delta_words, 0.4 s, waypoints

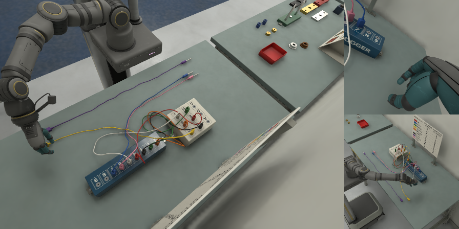R -354 630 201, 7 100 -1, 27 -3 -96, 13, tips 13 21 104, 13 58 105, 5 36 62. Base. Camera 747, 8 87 48, 100 -10 0

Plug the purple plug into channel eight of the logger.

R left 56 down 24 away 61 tipnear 10 ccw 12 tipleft 26 close 1t500500500i500500500m500500500 B500500500
